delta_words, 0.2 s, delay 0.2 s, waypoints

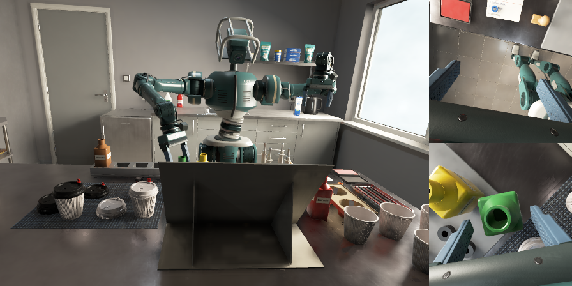R -115 337 882, 30 94 -18, -51 0 -86, 82. L 502 125 1219, 0 100 0, -100 0 -7, 110. Base. Camera 467, 1 27 96, 100 -5 0

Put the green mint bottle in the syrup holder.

R right 10 down 32 near 6 tipaway 0 L right 1 near 1 B500500500
